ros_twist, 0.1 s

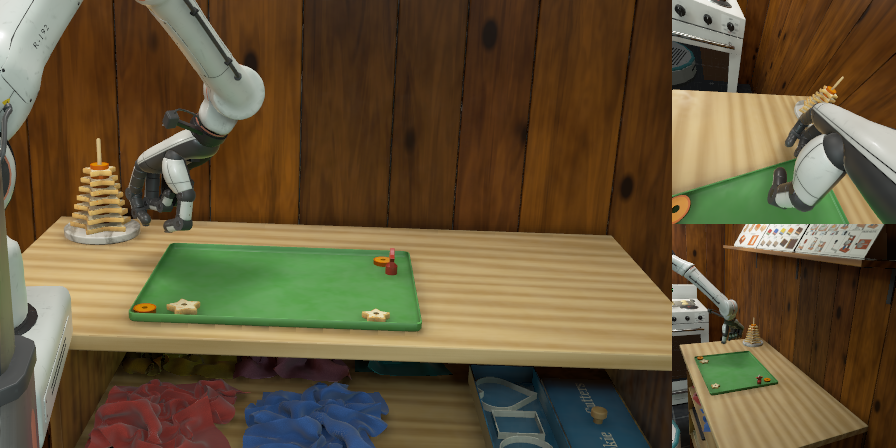R 585 -211 88, -13 11 -99, 78 63 -3, 26, tips 23 33 155, 23 100 157, 9 62 105, -14 57 94, -30 55 84. Base. Camera -947 -254 573, 94 -17 -29, -17 -99 3

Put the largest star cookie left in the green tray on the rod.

twist: {linear: {x: -0.209, y: -0.062, z: -0.075}, angular: {x: 0.02, y: -0.05, z: 0.59}}
gripper: {position: 0.026}
thumb: {thumb_x: 0.000, thumb_y: 0.000, thumb_z: 0.000}
index: {index_x: 0.000, index_y: 0.000, index_z: 0.000}
middle: {middle_x: 0.000, middle_y: 0.000, middle_z: 0.000}
ring: {ring_x: 0.000, ring_y: 0.000, ring_z: 0.000}
little: {little_x: 0.000, little_y: 0.000, little_z: 0.000}
cmd_vel: {linear: {x: 0.000, y: 0.000}, angular: {z: 0.00}}
